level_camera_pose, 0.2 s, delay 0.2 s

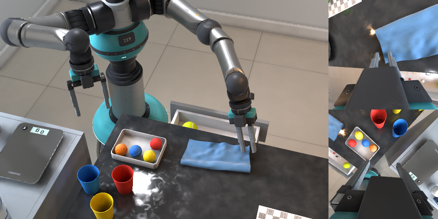R -250 972 941, 6 98 -17, -95 0 -32, 80. L 237 1149 912, 19 89 -42, -90 33 29, 24. Camera 1923, -2 72 69, 100 3 0
R438743485506598483405500468080 L559787478519589458410533529024

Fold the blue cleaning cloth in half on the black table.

L556777478519589458410533529025
